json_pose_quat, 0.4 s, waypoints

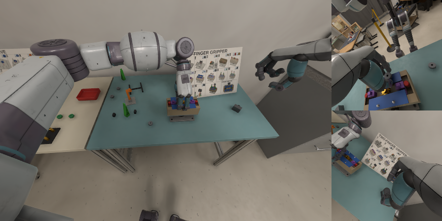R 615 -299 300, 0 0 -100, 90 43 0, 13, tips 24 34 133, 26 82 135, 9 54 93. L 605 12 131, -2 1 -100, 92 39 -1, 22, tips 23 -36 153, 35 -78 154, 9 -79 154. Base. Head 11 51. Camera 203 13 561, 62 12 -77, 18 -98 0
{"right": {"position": [0.615, -0.299, 0.300], "rotation": [0.002, 0.534, 0.846, 0.000], "gripper": 0.013, "thumb": [0.024, 0.034, 0.133], "index": [0.026, 0.082, 0.135], "middle": [0.009, 0.054, 0.093]}, "left": {"position": [0.605, 0.012, 0.131], "rotation": [0.009, -0.550, -0.835, 0.001], "gripper": 0.022, "thumb": [0.023, -0.036, 0.153], "index": [0.035, -0.078, 0.154], "middle": [0.009, -0.079, 0.154]}, "base": [0.000, 0.000, 0.000], "head": [0.185, 0.885]}

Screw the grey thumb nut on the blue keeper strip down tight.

{"right": {"position": [0.614, -0.298, 0.300], "rotation": [0.003, 0.534, 0.846, 0.000], "gripper": 0.014, "index": [0.025, 0.082, 0.135]}, "left": {"position": [0.604, 0.014, 0.133], "rotation": [0.005, -0.141, -0.990, 0.007], "index": [0.034, -0.079, 0.154], "middle": [0.009, -0.080, 0.154]}}
